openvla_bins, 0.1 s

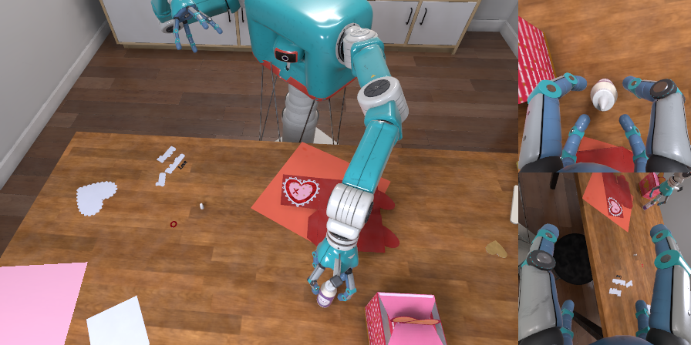R -182 -410 998, 49 87 10, -78 48 -39, 126, tips 0 -73 123, 72 0 123, 0 72 123, -72 0 123. L 154 240 713, -6 84 54, -87 23 -45, 60, tips 0 37 123, 36 0 122, 0 -37 123, -36 0 122. Camera 811, -3 -61 -79

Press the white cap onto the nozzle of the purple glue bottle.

128 128 128 128 128 128 255 128 128 128 128 128 128 128 128 128 128 128 128 128 133 131 128 128 128 112 128 127 128 128 128 128 128 128 128 128 128 128
